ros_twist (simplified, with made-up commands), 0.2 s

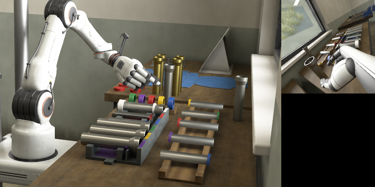R 400 480 94, 85 22 -47, 25 -97 1, 37, tips 21 26 177, 21 106 178, 9 62 106, -14 57 94, -30 56 84. Camera 750 -1450 495, -20 95 -23, 97 22 5

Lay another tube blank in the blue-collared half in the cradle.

twist: {linear: {x: 0.044, y: 0.008, z: -0.026}, angular: {x: 0.00, y: 0.00, z: 0.00}}
gripper: {position: 0.037}
thumb: {thumb_x: 0.000, thumb_y: 0.000, thumb_z: 0.000}
index: {index_x: 0.000, index_y: 0.000, index_z: 0.000}
middle: {middle_x: 0.000, middle_y: 0.000, middle_z: 0.000}
ring: {ring_x: 0.000, ring_y: 0.000, ring_z: 0.000}
little: {little_x: 0.000, little_y: 0.000, little_z: 0.000}
